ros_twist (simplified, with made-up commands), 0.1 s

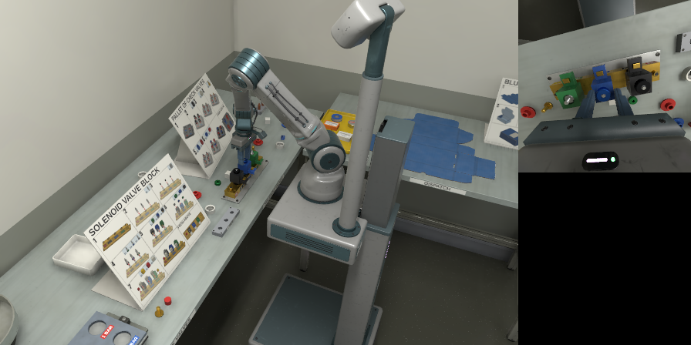R 407 -92 103, 0 0 -100, 10 99 0, 36. Base. Camera -262 1231 1148, 33 -73 -60, -91 -42 1

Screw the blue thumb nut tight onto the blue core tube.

twist: {linear: {x: 0.000, y: -0.005, z: -0.002}, angular: {x: -0.01, y: 0.00, z: 2.24}}
gripper: {position: 0.036}
cmd_vel: {linear: {x: 0.000, y: 0.000}, angular: {z: 0.00}}
